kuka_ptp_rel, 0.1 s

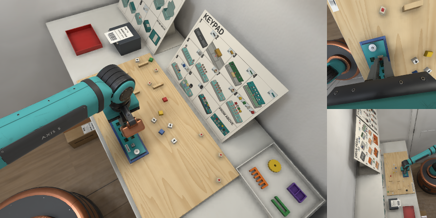R joints -15 0 104 0 75 107, 635 150 62, 0 0 -100, 100 -4 0, 13. Camera 549 -165 721, 31 37 -87, 84 -54 7

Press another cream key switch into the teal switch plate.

PTP_REL {A1 0.15, A2 -0.03, A3 -0.58, A4 0.00, A5 0.60, A6 -0.15}
GRIP(17.7)
